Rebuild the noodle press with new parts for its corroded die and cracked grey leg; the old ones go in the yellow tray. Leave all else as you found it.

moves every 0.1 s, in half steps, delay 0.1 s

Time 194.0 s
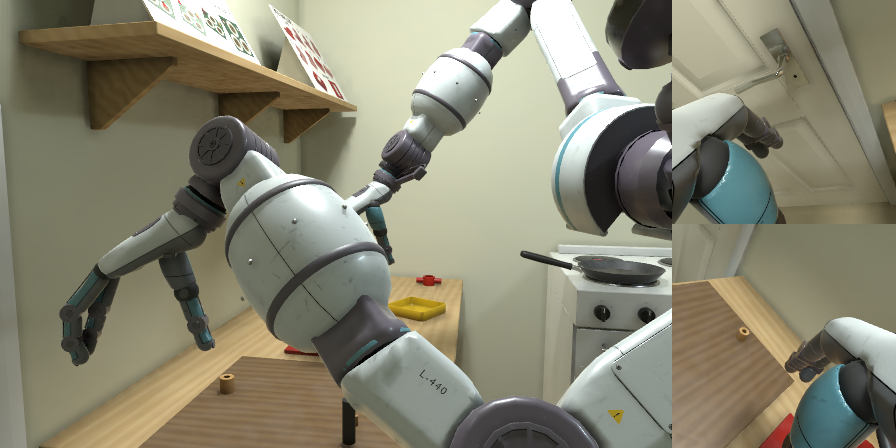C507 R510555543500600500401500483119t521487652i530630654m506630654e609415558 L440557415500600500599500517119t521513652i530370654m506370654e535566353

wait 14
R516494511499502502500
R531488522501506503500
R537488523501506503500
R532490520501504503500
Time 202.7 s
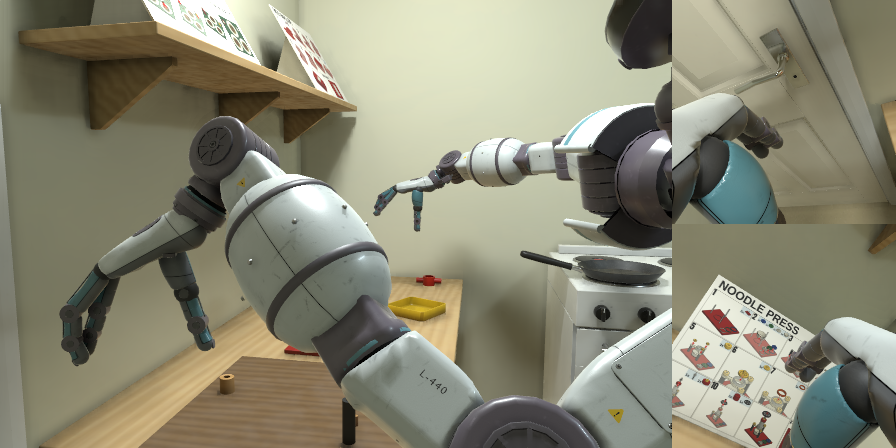C507 R551552706468594511411466530119t521486652i530630654m506630654e651502601 L440558415500600500599500517119t521513652i530370654m506370654e535566353

hold
hold
hold
R493508514502508501500
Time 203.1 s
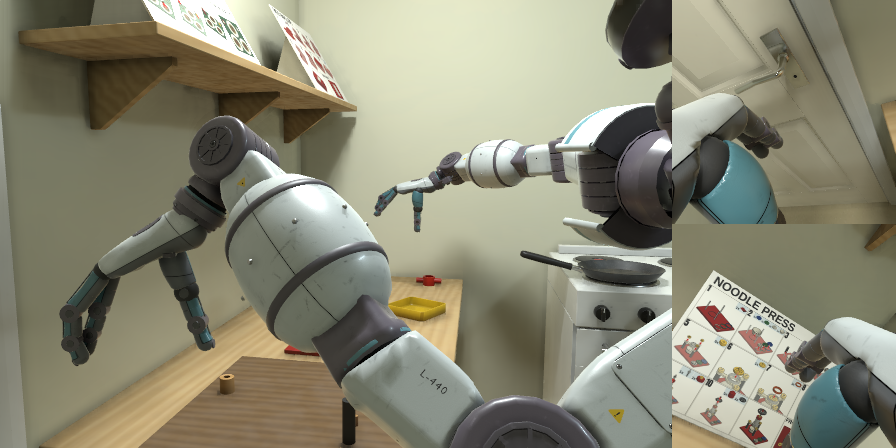C507 R551553707468594511411466531119t521486652i530630654m506630654e651503601 L440557415500600500599500517119t521513652i530370654m506370654e535566353

R485518529502516501500
R475530543502524501500
R467536555503528502500
R462538559505532503500
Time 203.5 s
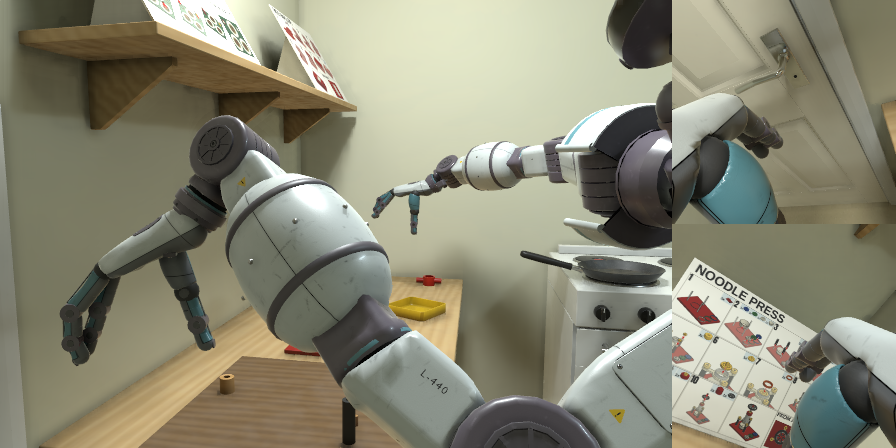C507 R548557715468594516416465542119t521486652i530630654m506630654e644503603 L440557415500600500599500517119t521513652i530370654m506370654e535566353

R460538558505534503500
R463540557505534503500
R465540558505532503500
R468536553503530502500
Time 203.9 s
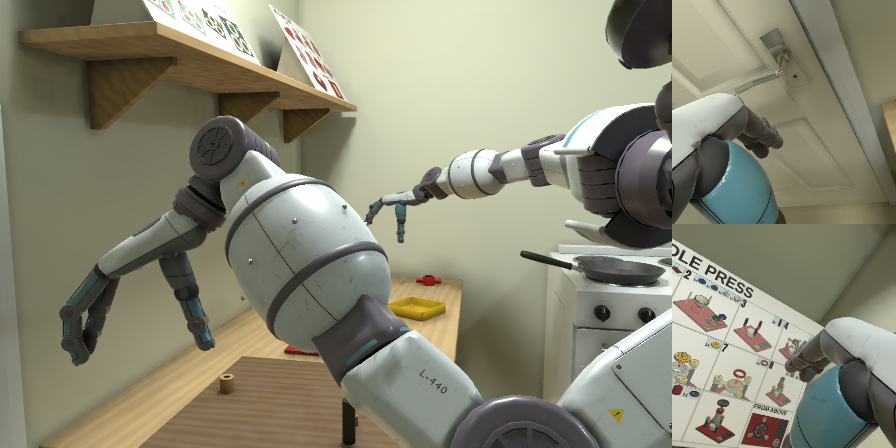C507 R540565727470592525429462559119t521486652i530630654m506630654e629505605 L440557415500600500599500517119t521513652i530370654m506370654e535566353

R472530544504526501500
R480522532504520501500
R487514523504514501500
hold
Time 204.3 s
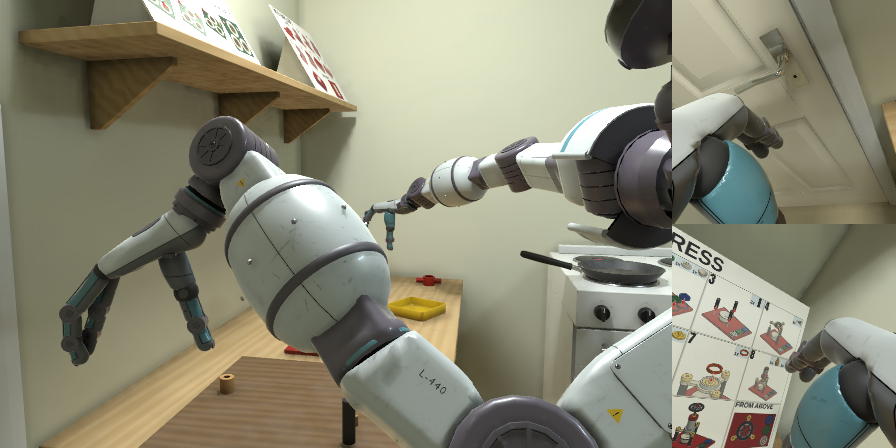C507 R535571736474592530440460569119t521486652i530630654m506630654e617507605 L440558415500600500599500517119t521513652i530370654m506370654e535566353

R499502504
hold
hold
hold
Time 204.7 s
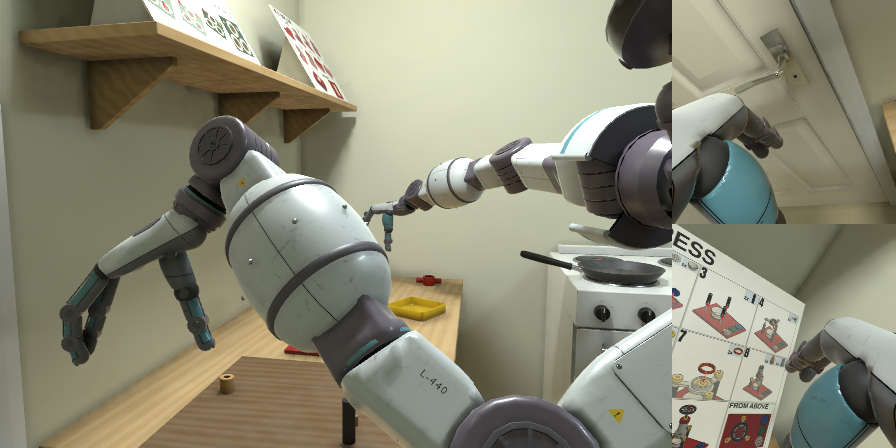C507 R535571737474591532441459570119t521486652i530630654m506630654e616507605 L440557415500600500599500517119t521513652i530370654m506370654e535566353

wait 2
R498498499
R494492498502498504500
R489488498504498505500
R487482498504498508500
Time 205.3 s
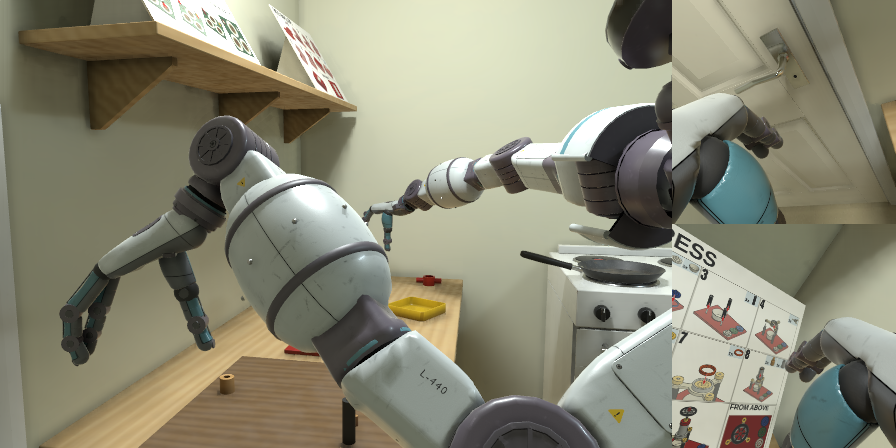C507 R534570737473590533442457569119t521486652i530630654m506630654e617507605 L440557415500600500599500517119t521513652i530370654m506370654e535566353

R483478496508498510500
R482472495509498511500e520496499
R481466492511498512500e522490500
R480462491511498512500e524494500
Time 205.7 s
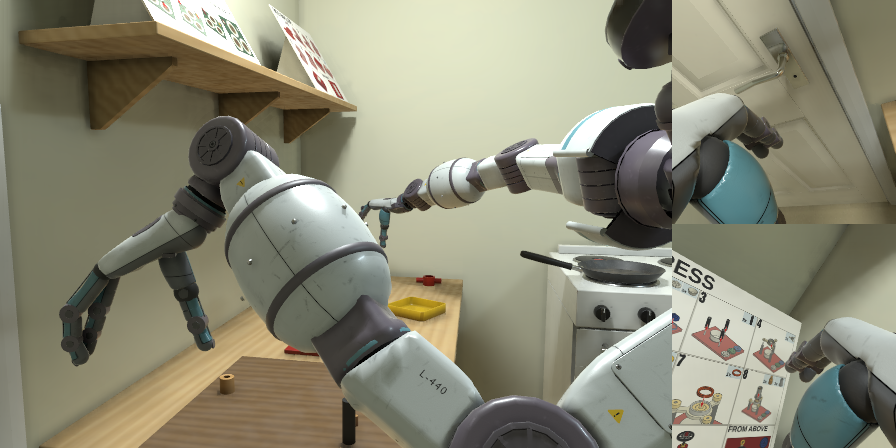C507 R530565736466586537444450566119t521486652i530630654m506630654e621506605 L440558415500600500599500517119t521513652i530370654m506370654e535567353

R481458492513500513500e527498499
R486454493513504513500
R490454490511506512500
R492450490509508511500
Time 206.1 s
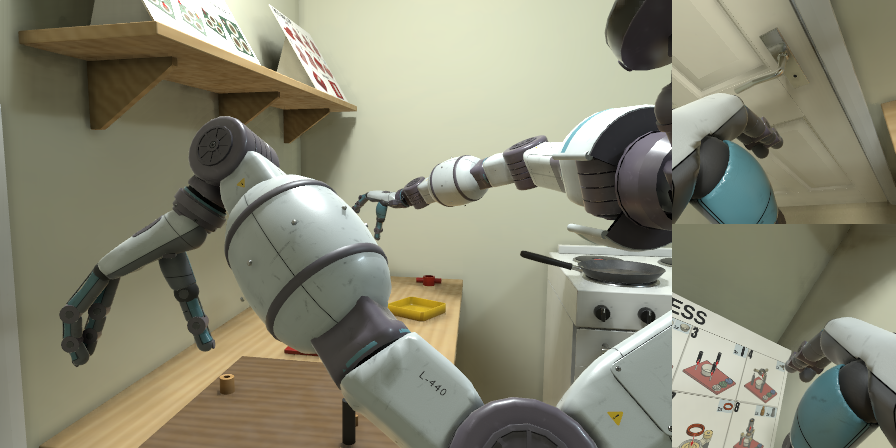C507 R526555735459579545450439562119t521486652i530630654m506630654e627505605 L440558415500600500599500517119t521513652i530370654m506370654e535567353

R499454487508510510500e538496497
R504458483505512506500e542500495
R508462478502512504500e545500495
R509468472500510500500e541496494
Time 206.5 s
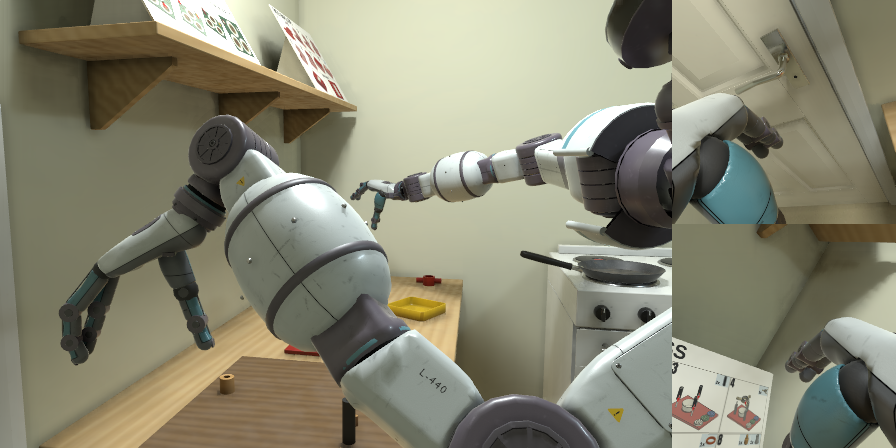C507 R526546733458575552458434562119t521486652i530630654m506630654e633504604 L440557415500600500599500517119t521513652i530370654m506370654e535566353

R511470466495510497500e542492492
R512482457490508493500e542494492
R510484446488504489500e543492491
R511492437484500484500e544492489
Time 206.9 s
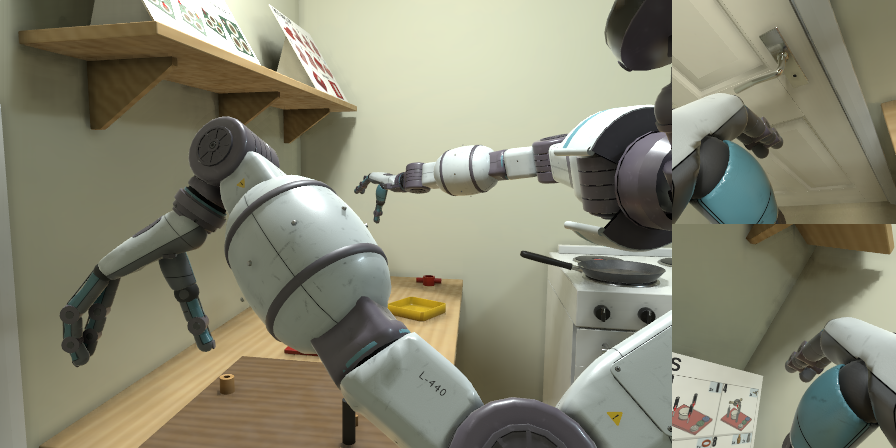C507 R529540724464578552461438568119t521486652i530630654m506630654e645503602 L440557415500600500599500517119t521513652i530370654m506370654e535566353

R509496426481494482500e541490490
R506494414479490481500e541488490
R505498404480484479500e540492488
R505496397479478478500e538492487
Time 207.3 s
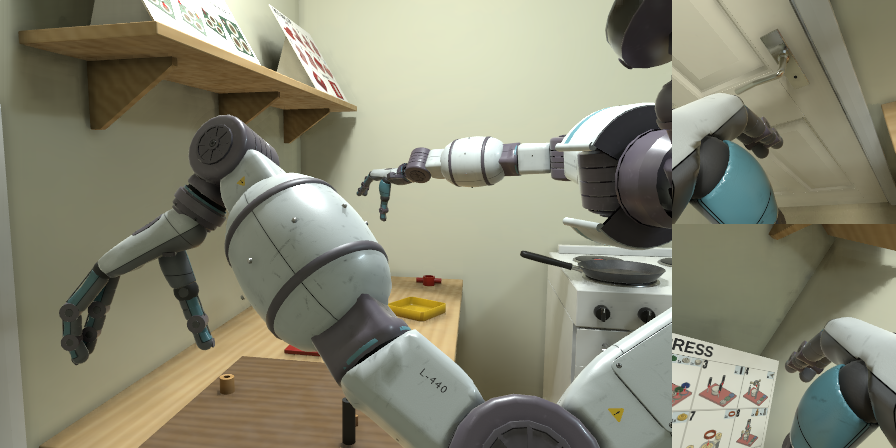C507 R531540707473588540451452573119t521486652i530630654m506630654e654502600 L440557415500600500599500517119t521513652i530370654m506370654e535566353

R504496391479474478500e536494486
R504492389479470481500e535494488
R505490387481466482500e532496488
R508488389482464483500e530496489
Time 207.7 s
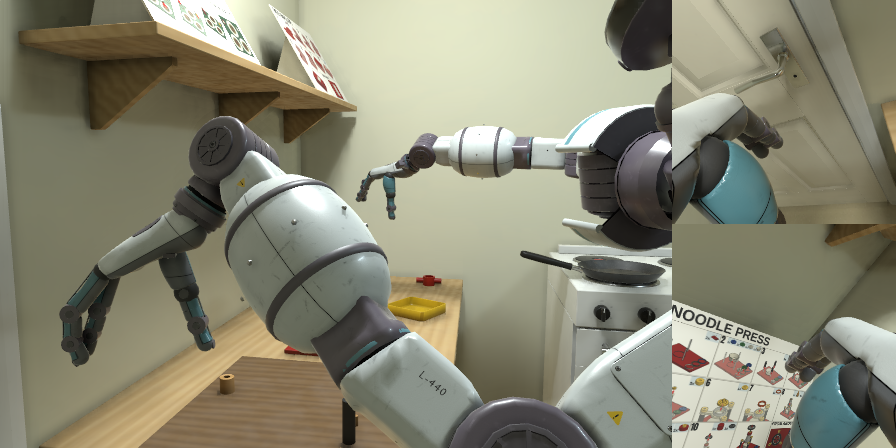C507 R532539686480595525434468568119t521486652i530630654m506630654e660501598 L440557415500600500599500517119t521513652i530370654m506370654e535566353

R509486392486464485500e527500489
R508484396487464487500e524500490
R511484403488466489500
R513486414490468490500
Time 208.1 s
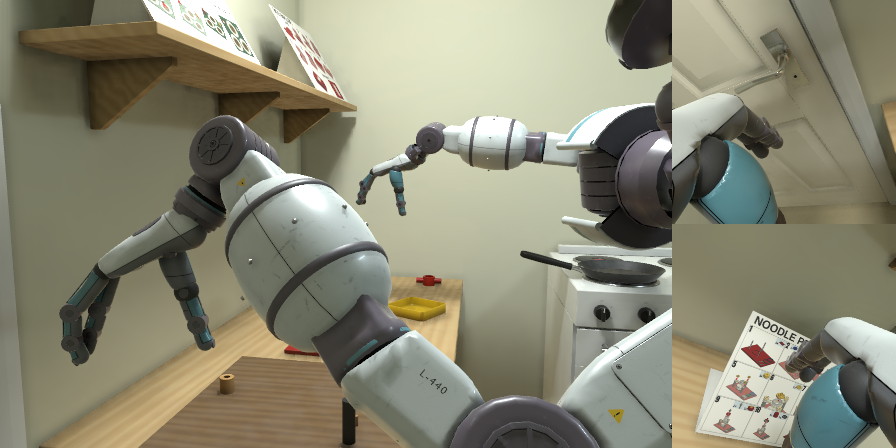C507 R534536662486598512415482550119t521486652i530630654m506630654e667500595 L440557415500600500599500517119t521513652i530370654m506370654e535566353

R512486426491472492500
R511488437493476493500
R510490451493480495500
R505492465495484497500
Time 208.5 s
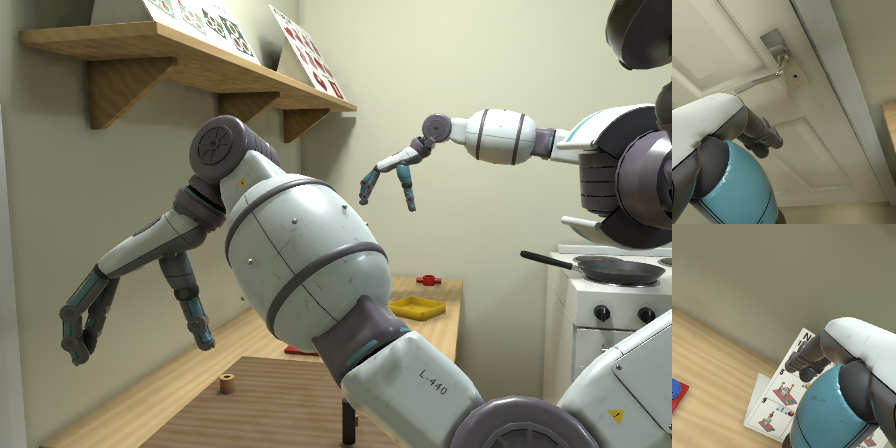C507 R538533643491599505405490530119t521486652i530630654m506630654e672501593 L440557415500600500599500517119t521513652i530370654m506370654e535566353

R504496481497490498500
R501498491
R501500498
hold
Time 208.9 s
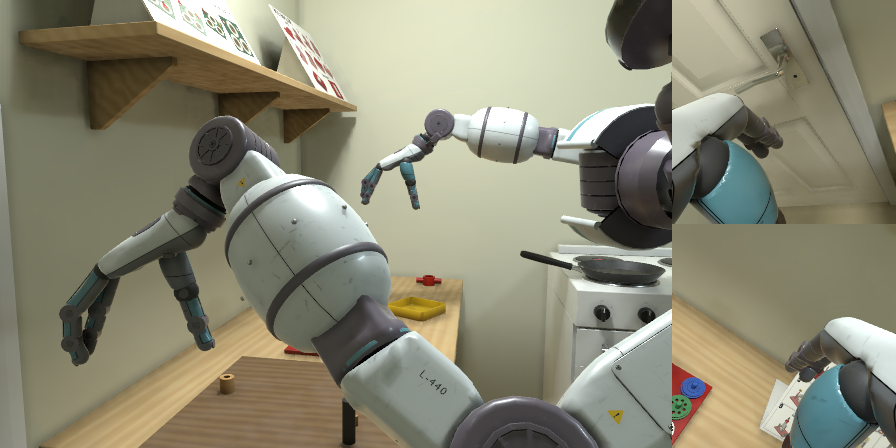C507 R538532639492600503403491524119t521486652i530630654m506630654e672501593 L440557415500600500599500517119t521513652i530370654m506370654e535566353

hold
hold
R498500499 L499500497
R493500495 L500500493 B500499499
R488500492500498500500 L500500486500498500500 B499498497
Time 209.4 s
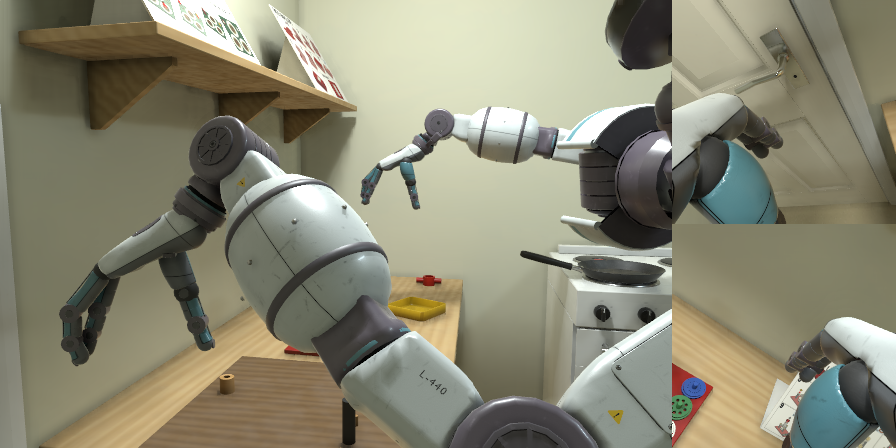C507 R538532639492600502403491524119t521486652i530630654m506630654e672501593 L440557415500600500599500517119t521513652i530370654m506370654e535566353

R485500487 L501500481 B499497495
R480502484500498500500 L501500474500498500500 B499497493
R476500479500496500500 L501500467500496500500 B499496492
R470500473500496500500 L501500460500496500500 B498495490
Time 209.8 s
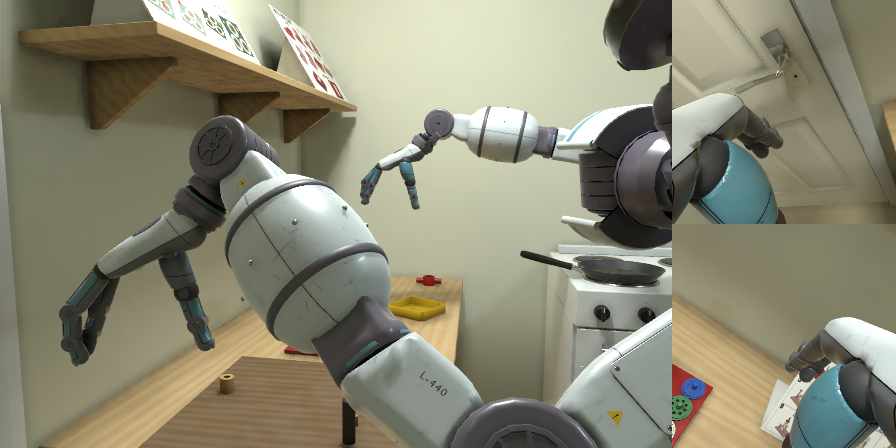C507 R538532639492600502403492524119t521486652i530630654m506630654e672500594 L440557415500600500599500517119t521513652i530370654m506370654e535567353

R465500470500496500500 L501500455500496500500 B498494489
R461500468499494502500 L504500450500494500500 B497493487
R457500463499494502500 L505500444500494500500 B497492486
R454500460500494500500 L503500438500494500500 B497492484
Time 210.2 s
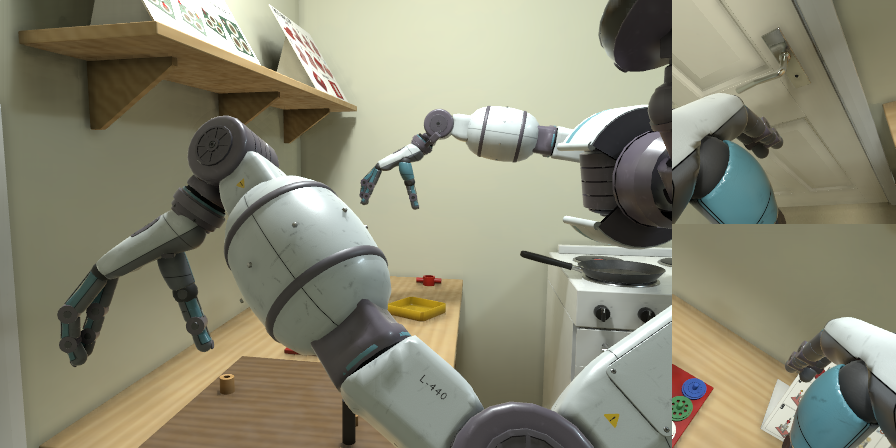C507 R538532638492600502403491524119t521486652i530630654m506630654e674499599 L440558415500600500598500517119t521513652i530370654m506370654e535568354

R450500455500494500500 L502500431500494500500e515498455 B497491483
R446500450500492500500 L502500427498492499500 B497491482
R442500448500492500500 L503500423498492499500 B496490481
R441500446500492500500e457504520 L504502420500492500500 B496489479
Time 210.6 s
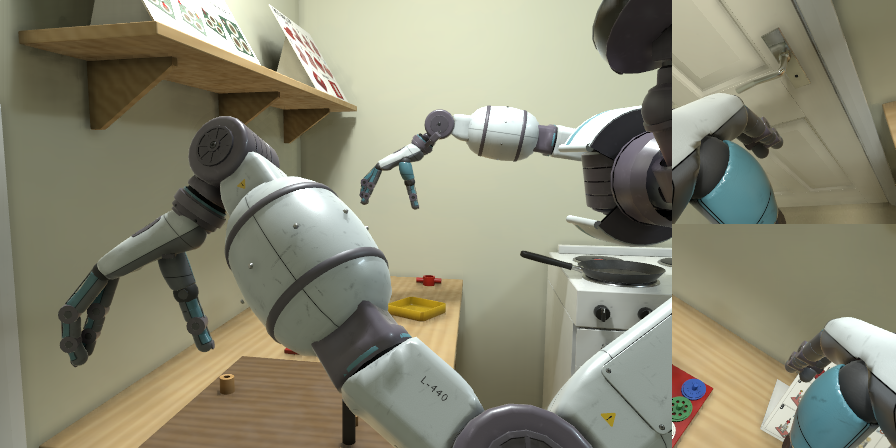C507 R538532638492600502403492524119t521486652i530630654m506630654e676498605 L440557414500600500598500517119t521513652i530370654m506370654e535569355

R439500445499492502500 L504500416500492500500 B496489479
R435502442499490502500 L505498412500490500500 B496488478
R430502438500490500500 L505500409500490500500 B495488477
R429500435500490500500 L505502405500490500500 B495488476
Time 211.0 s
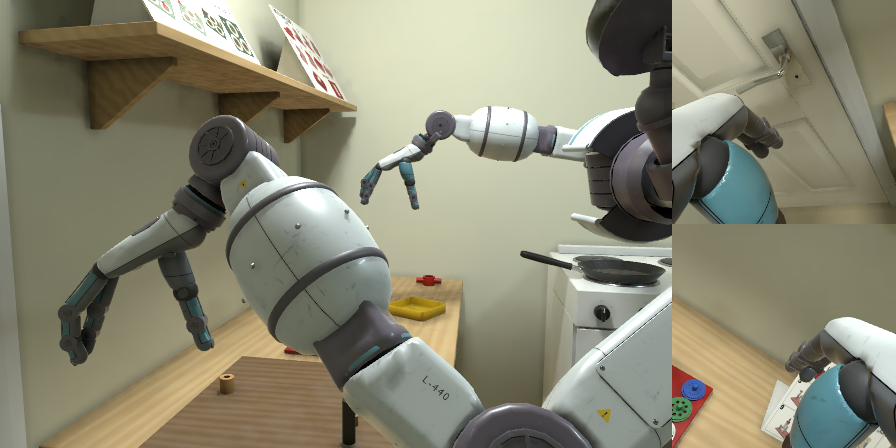C507 R538532639491600502403491524119t521486652i530630654m506630654e678498613 L440558415500600500598500517119t521513652i530370654m506370654e536570356

R430500435500490500500e441508524 L506500404500490500500e525498441 B495488476
R430500435500490500500e439512524 L505500402500490500500 B495487476
R425500435500490500500e436510523 L504500402498490499500 B495487475
R425500434500490500500e433508523 L504498401498490499500 B496487475
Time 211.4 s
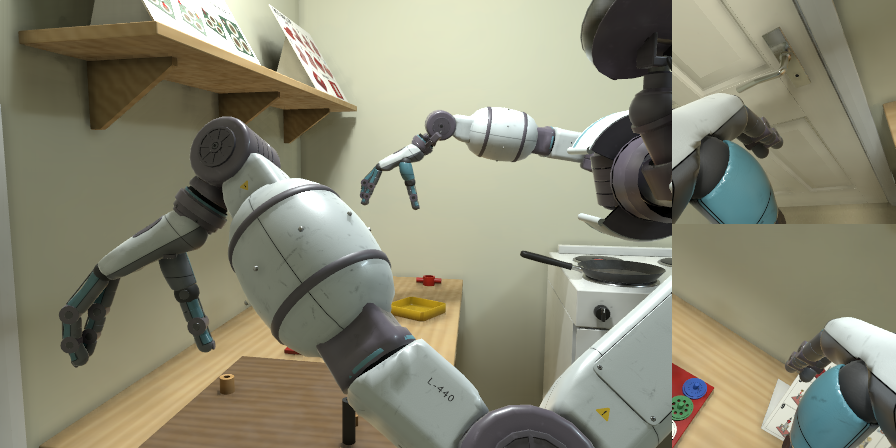C507 R538532638492600502403491524119t521486652i530630654m506630654e680500622 L440558414499600500598500518119t521513652i530370654m506370654e537570357

R425502432500490500500e432512524 L505500400501490498500 B496487475
R424498431499490502500e433514523 L503498399500490500500 B495486475
R428498432499490502500 L505502401500490500500 B495486475
R430500435500490500500 L507500404500490500500 B495487475
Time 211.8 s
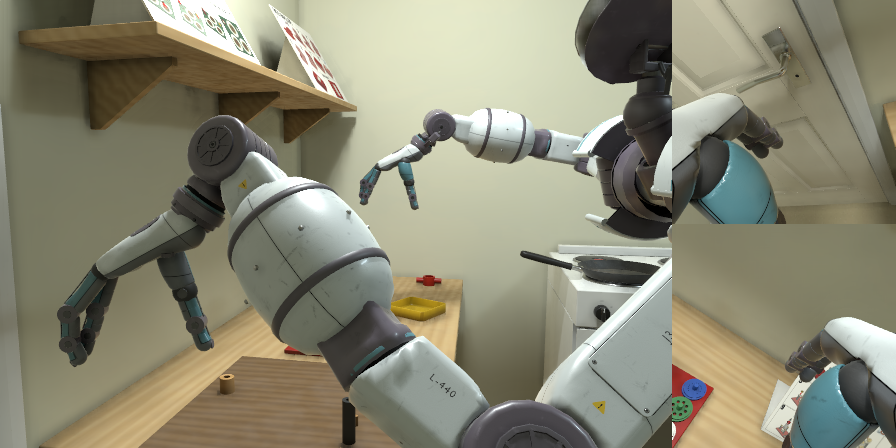C507 R537532638492600502403492524119t521486652i530630654m506630654e680502628 L440558414500600500598500517119t521513652i530370654m506370654e538570359

R429500436500490500500 L505498404500490500500 B495488476
R428500435500490500500 L503502404500490500500 B495488476
R431500438500490500500 L505502404500490500500 B496488477
R434502440500490500500 L506500411498492500500 B496488477
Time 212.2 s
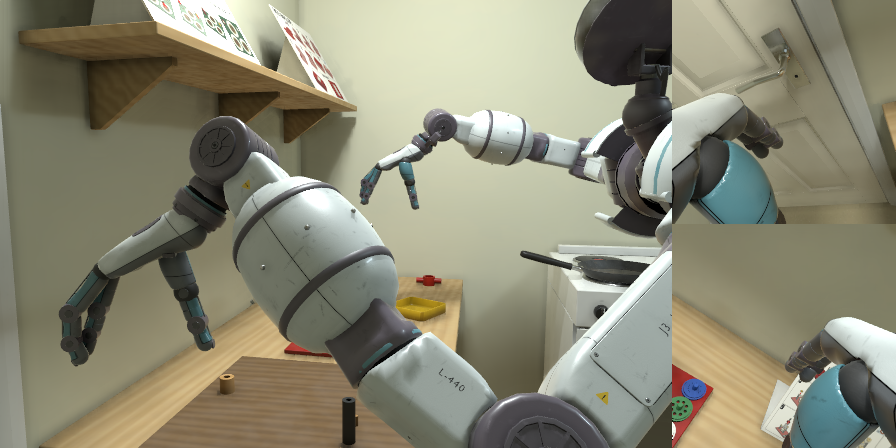C507 R538532639492600502403492524119t521486652i530630654m506630654e679505636 L440557415500600501598500517119t521513652i530370654m506370654e540570361

R436500444500492500500 L504498415498492500500e529488449 B496488478
R439500447500492500500 L503500419500492500500e528488450 B496489479
R440500447500492502500 L504500421500492500500 B496489481
R444500448500492500500 L504502424500492500500 B496490482
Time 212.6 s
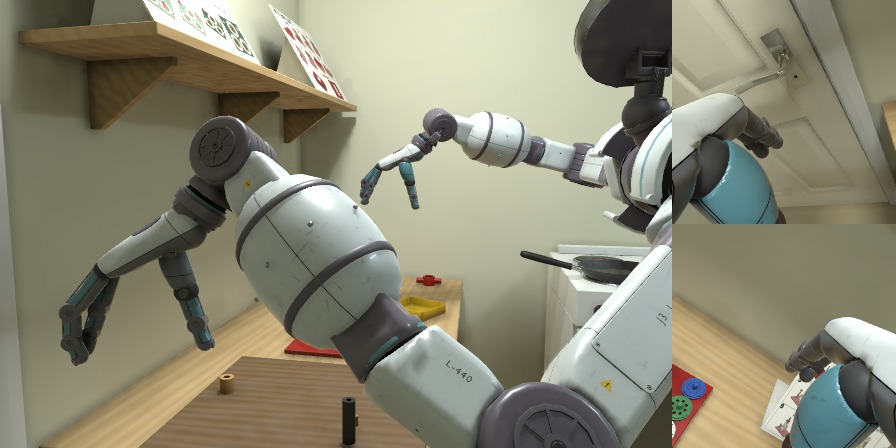C507 R538532639492600502403492524119t521486652i530630654m506630654e678509644 L440557415500600500599500517119t521513652i530370654m506370654e543568363

R448498452500492500500 L502500430500492500500 B496491482
R451500457500494500500 L503500436500492500500 B497492483
R456500460500494500500 L501500442500494500500 B497492485
R460500463500494500500e457504505 L502500446500494500500 B498493487
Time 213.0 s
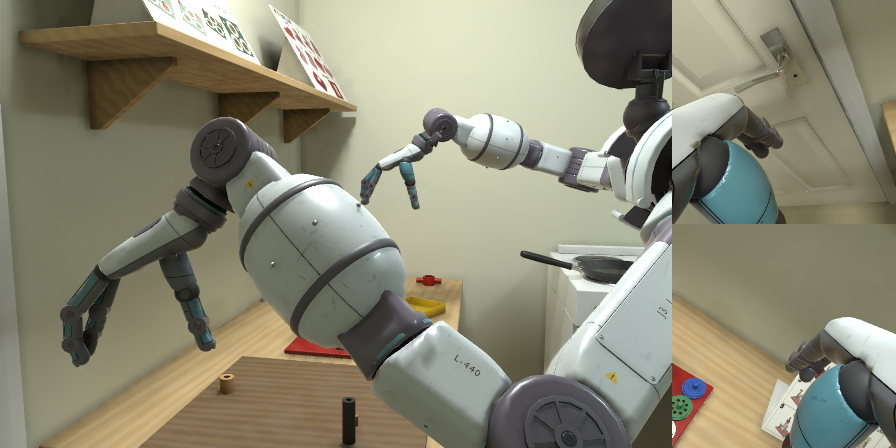C507 R538532639492600502403492524119t521486652i530630654m506630654e677512648 L440557415500600500598500517119t521513652i530370654m506370654e544566364

R465500468500496502500 L503502452 B498493488
R468498471500496502500 L502500456500496500500 B498494489
R474500476500496500500 L501498464 B498495491
R477500480 L502498472500496500500 B498496493
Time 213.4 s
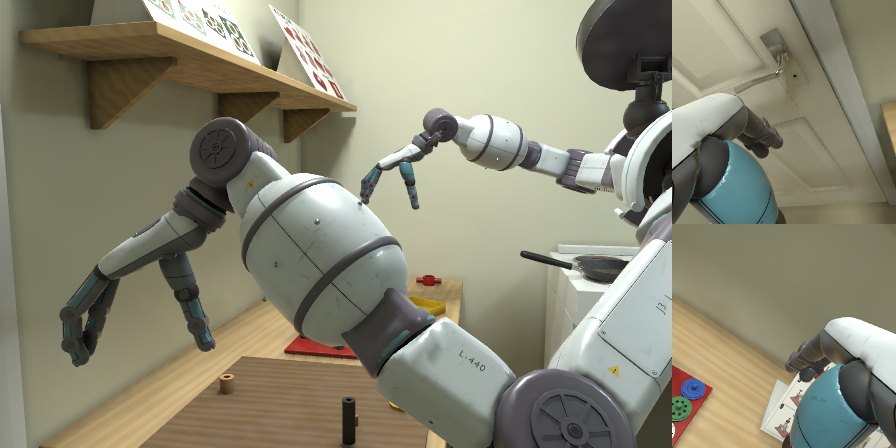C507 R538532639491600502403491524119t521486652i530630654m506630654e677513650 L440558415500600500599500517119t521513652i530370654m506370654e546566365

R483500485500498500500 L499500478 B499497494
R487500489 L499502484 B499498496
R492500496 L501502490 B500499497
hold
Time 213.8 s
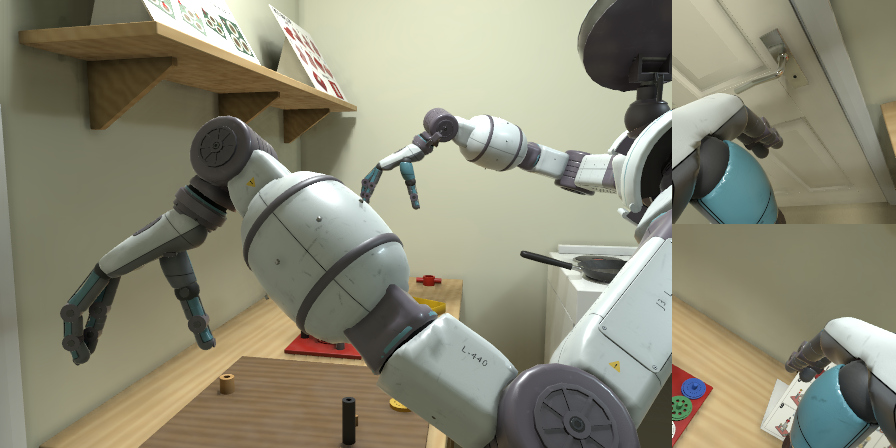C507 R538532639492600502403491524119t521486652i530630654m506630654e676514652 L440557415500600500599500517119t521513652i530370654m506370654e546565366

hold
L498500500
hold
hold
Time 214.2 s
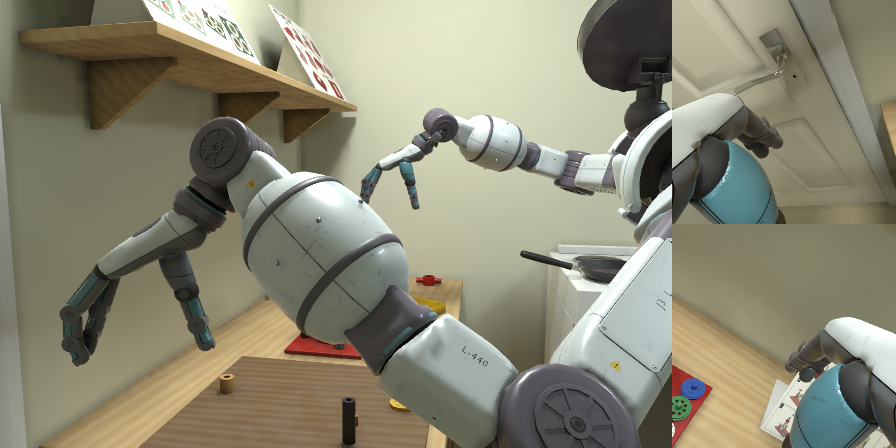C507 R538532639492600502403491525119t521486652i530630654m506630654e676514652 L440558415500600500599500517119t521513652i530370654m506370654e546565366

hold
R500502500 L500502500
Re502494500 Le504496498
R500502500e504486498 L500502500e508490498
R500502500e506478498 Le512486499
Re508474496 L500504500e514484499
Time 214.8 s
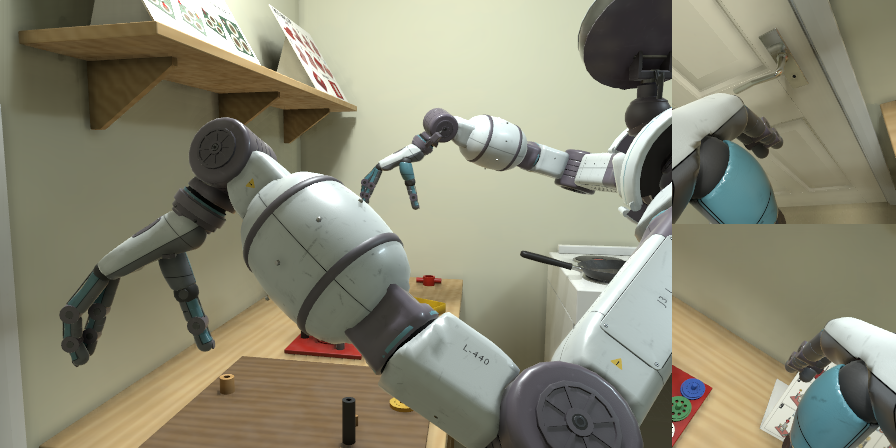C507 R538532639491600502403491525119t521486652i530630654m506630654e677511652 L440558415500600500599500517119t521513652i530370654m506370654e548564366

R500504500e510470497 L500506500e516480497
Re510468497 Le518476497
R500504500e508466496 Le520474499
Re508462494 Le522472499
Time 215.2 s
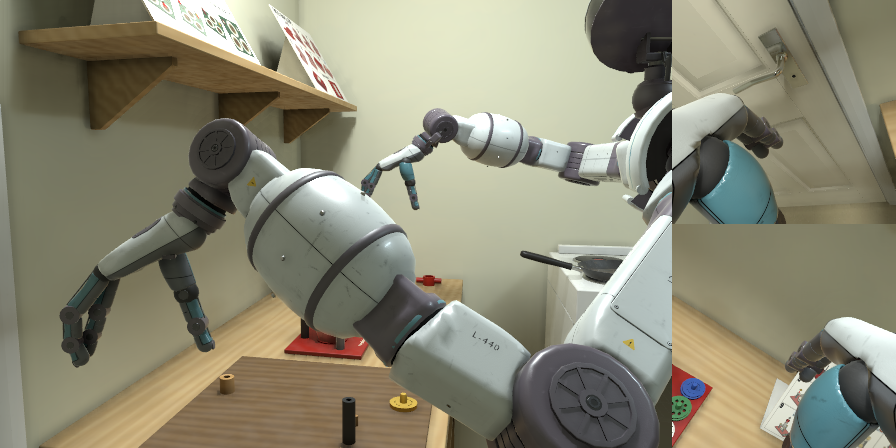C507 R538532639492600502403491525119t521486652i530630654m506630654e679504651 L440558415500600500599500517119t521513652i530370654m506370654e551559365

Re508460494 Le522470499
Re508460494 Le522470501
R500500500e508460494 Le522468503
Re506464494 L500500500e518470503
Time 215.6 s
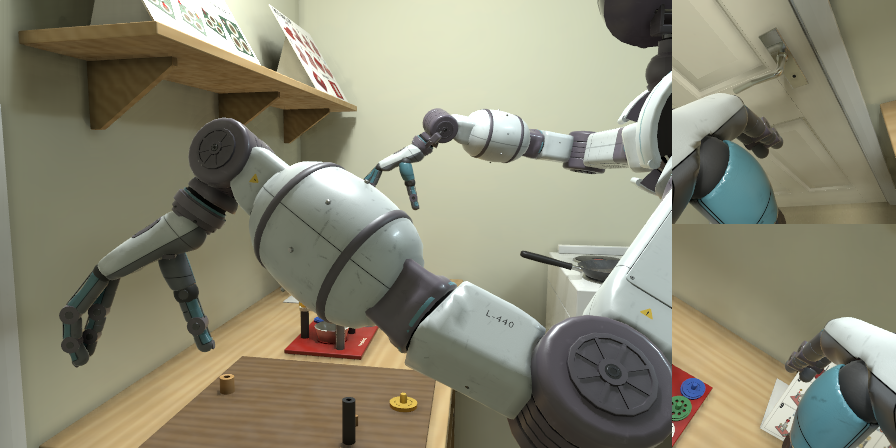C507 R538533639492600502403491525119t521486652i530630654m506630654e681496650 L440558415500600500599500517119t521513652i530370654m506370654e555552366

R500500500e504470494 Le516474501
R502502500e504478496 L502500500e512482501
R500494500e504484496 L500494500e508486502
Re502492498 Le504492502
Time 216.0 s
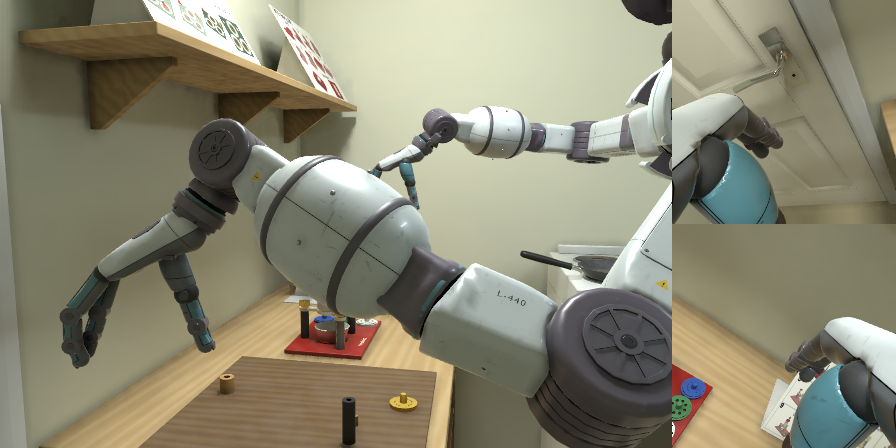C507 R538532639492600502403491525119t521486652i530630654m506630654e682491649 L440558415500600500599500517119t521513652i530370654m506370654e558548366

hold
hold
hold
hold
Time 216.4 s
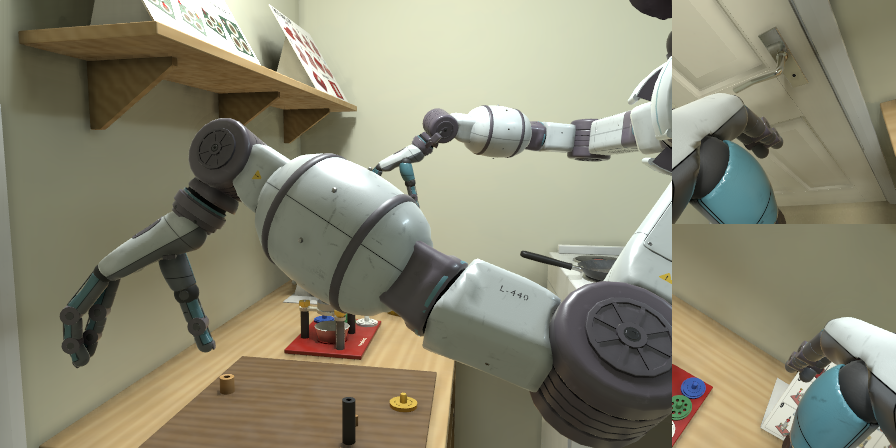C507 R538533639492600502403492525119t521486652i530630654m506630654e682490649 L440558415500600500599500517119t521513652i530370654m506370654e558547366

hold
E506500
E526501
E557501
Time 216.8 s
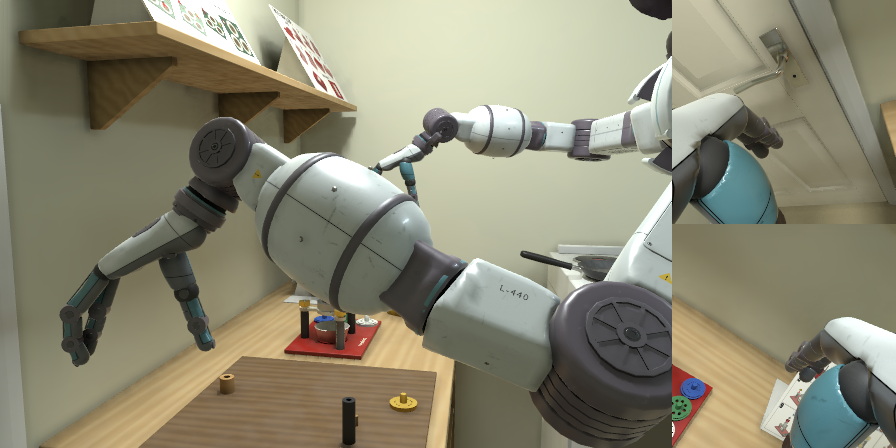C507 R538532639492600502403491525119t521486652i530630654m506630654e682490649 L440558415500600500599500517119t521513652i530370654m506370654e558547366

E591502
E620503
E638503
E643503
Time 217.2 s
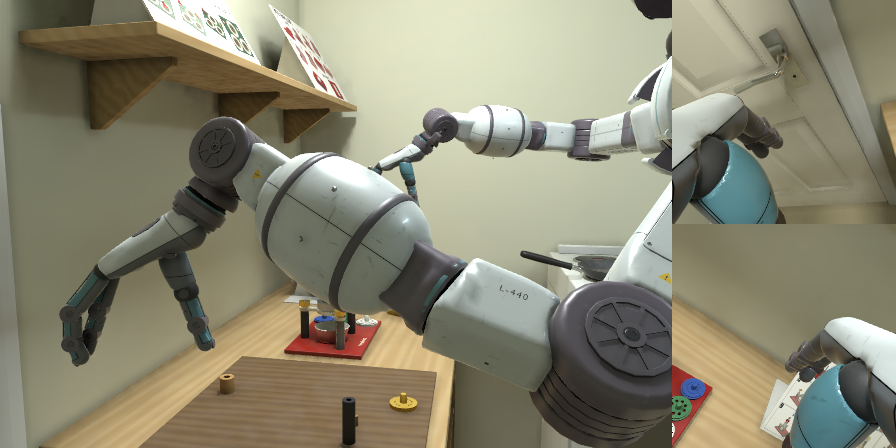C507 R538532639492600502403491525119t521486652i530630654m506630654e682490649 L440558415500600500599500517119t521513652i530370654m506370654e558547366

E634503
E611503
E578502
hold
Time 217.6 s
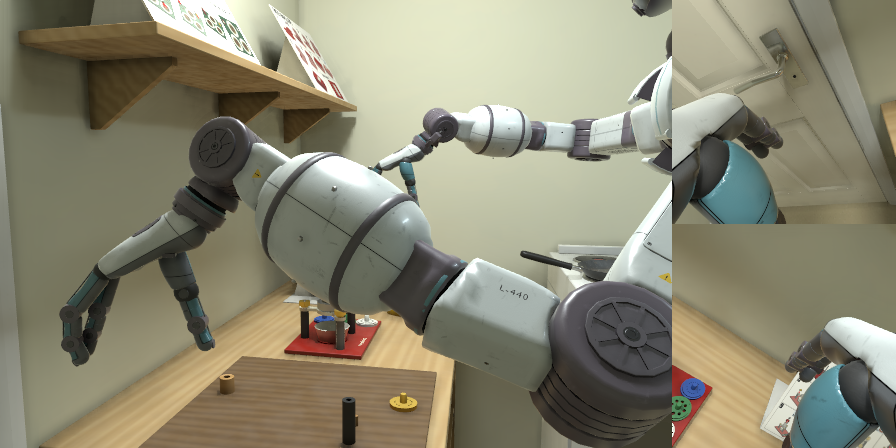C507 R538532639492600502403491525119t521486652i530630654m506630654e682490649 L440558415500600500599500517119t521513652i530370654m506370654e558547366

hold
hold
L500500500
hold
hold
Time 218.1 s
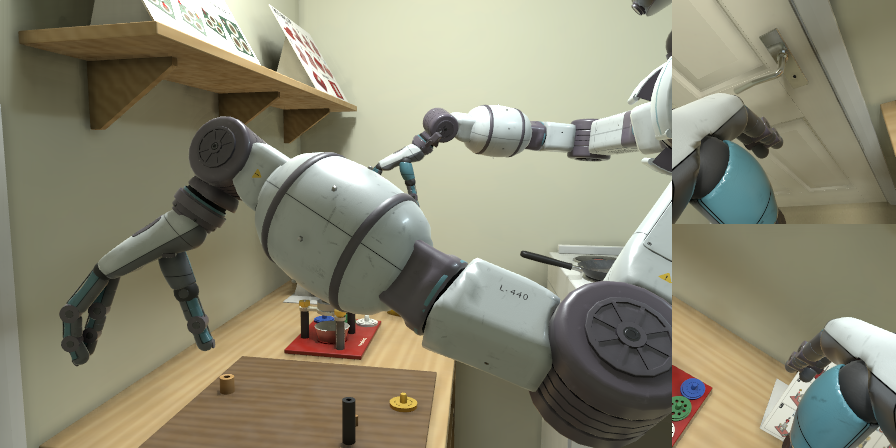C507 R538532639492600502403491525119t521486652i530630654m506630654e682490649 L440558415500600500599500517119t521513652i530370654m506370654e558547366

hold
R497506495 L509500518504500500500
R494514492 L518502536512502501500t500499500i500501500m500501500
R487522488501498502500 L529504553517502503500t500495501i500503501m500502500
R484526486 L535504563519504502500t500499500i500502500m500501500
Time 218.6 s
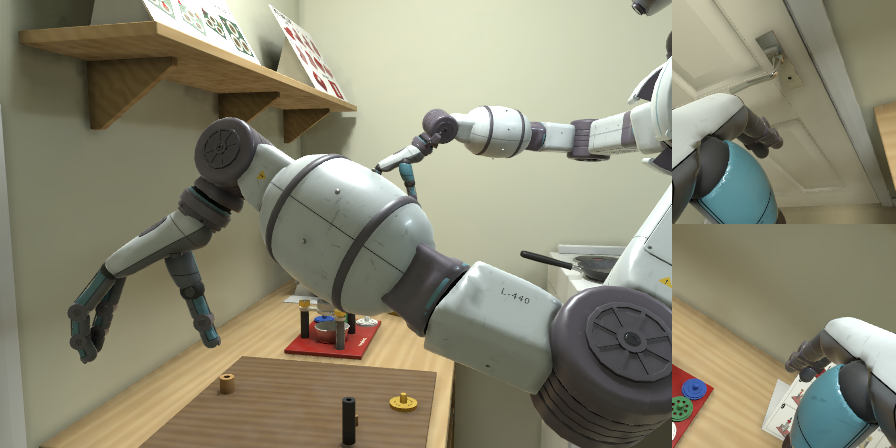C507 R537534638491600502403491525119t521486652i530630654m506630654e681491649 L443558420500600506599499516119t521512652i530372654m506370654e560551367

R485528483501498502500 L538504570521504501500i500501500m500502500
R485528483501498502500 L537504573523504502500t500501500i500501500m500502500
R484530486499498503500 L538502575523502502500
R486530485499498503500 L539504577523502502500t500498501m500502500
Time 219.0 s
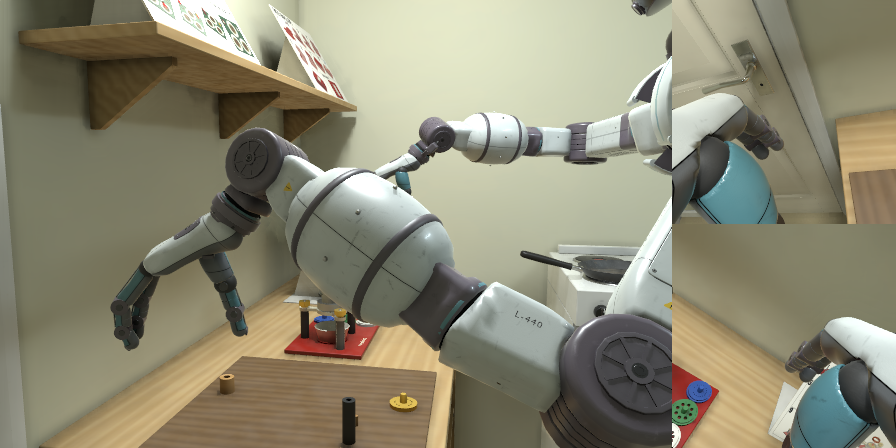C507 R534540635490599502403490523119t521486652i530630654m506630654e678494648 L451559436498598521599499513118t522512652i530373654m506373654e564558372

R487530484501498502500 L537502573523504502500
R486530482502496504500 L536504571523504502500t500497500i500502500m500502500
R486530482 L536504574523504502500t500496501i500503501m500501500
R486528482501498502500 L536506576523504502500t500490502i500506501m500503500
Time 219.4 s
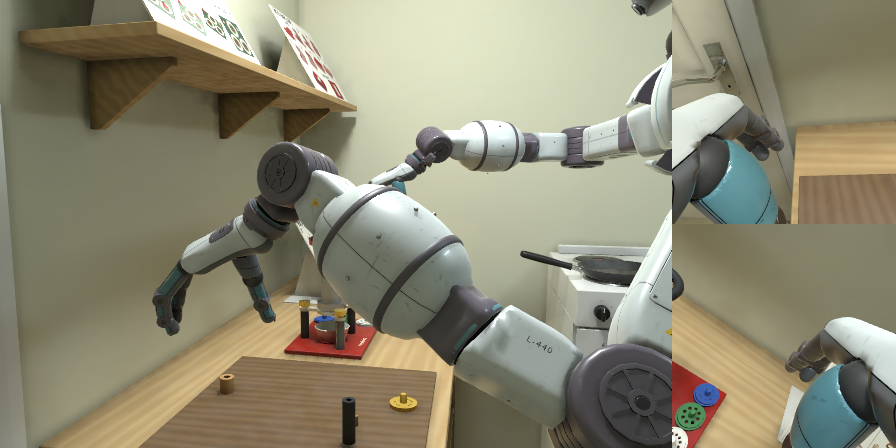C507 R531547631488599502403488521119t521486652i530630654m506630654e675496648 L459559453497593537599499511114t522510653i530375654m506375654e569567378

R485526483501498502500 L538506575523504502500t500499500i500501500m500502500
R486528485499498503500 L537508573522504500500t500494502i500505501m500503501
R485530483499498503500 L538506575523504502500t500505499i500499499m500501500
R485528483502498504500e486506498 L538506575523502502500t500501499i500500499m500502500
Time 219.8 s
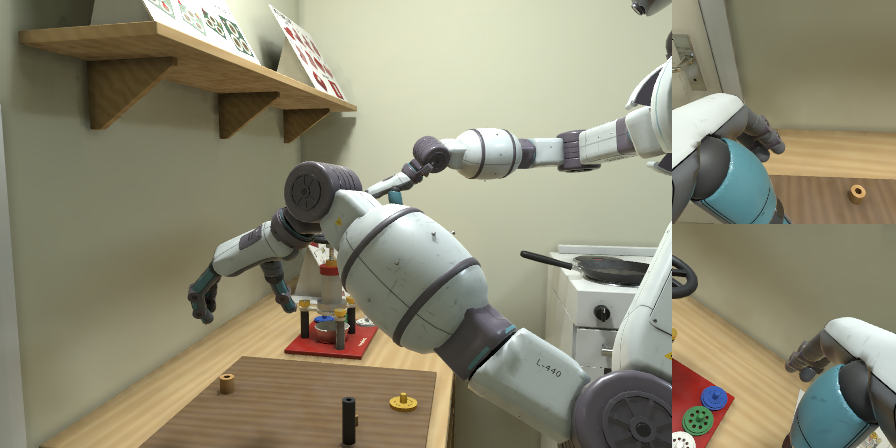C507 R528552628487599502403487520119t521486652i530630654m506630654e673499648 L466560467498587550600498508106t522504654i530379655m506377655e573573384

R487528484 L537510573521502502500t500496501i500504501m500503500
R486526487501498502500 L535510572521504503500t500503499i500501500m500501500
R485528483 L537512573523504502500t500501499m500501500
R483528484499498503500 L536510574523504502500t500497500i500502500m500502500e537534537
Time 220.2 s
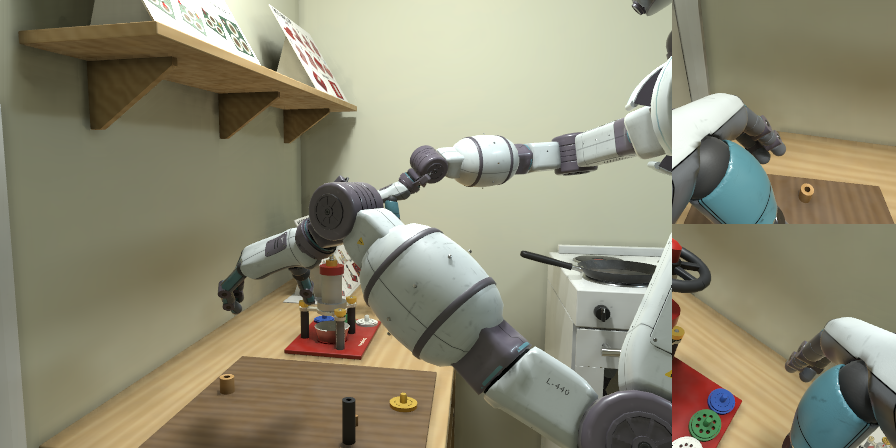C507 R524558624486599503403485518119t521486652i530630654m506630654e669501647 L474561486497576565600499505104t522505654i530382655m506379655e582584395

R484528486500498504500 L537508573523504502500t500479502i500513501m500508500
R486528487 L536506571523504502500t500500499i500500499m500501500
R488524486501498502500 L533506564521502502500t500505499i500497499m500500499
R489522488 L527504553517502503500t500509498i500493499m500497500
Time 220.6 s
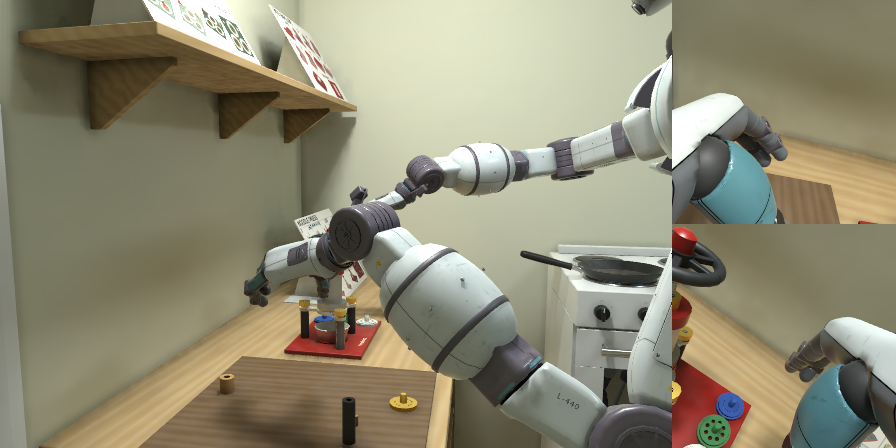C507 R521564621484599503403483517119t521486652i530630654m506630654e666505646 L482562502499564577600499503091t522497655i530386655m506383655e590590404

R492516488501498502500 L518504540512502501500m500499500
R494510492 L512504528509502500500
L505502515
L502502504
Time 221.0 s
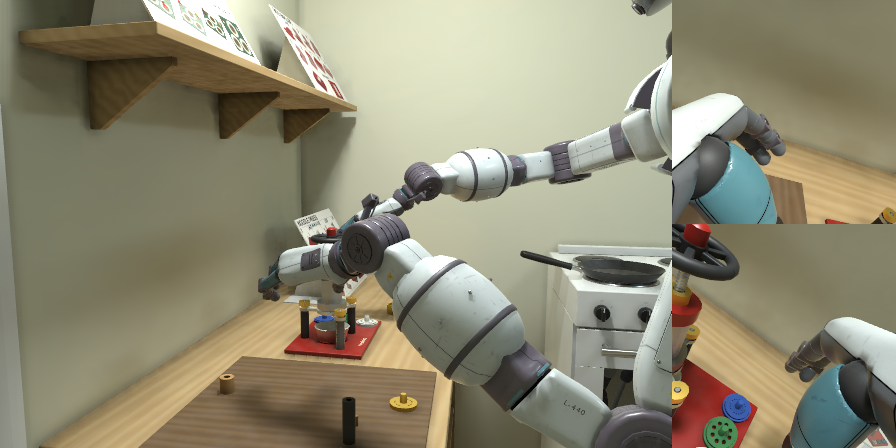C507 R519567619483598503403483516119t521486652i530630654m506630654e664506646 L486563510499558582600500501100t522502653i530382655m506382654e593593408

hold
hold
L503502514504500500500m500501500
L509504531507500501500t500499500i500501500m500502500
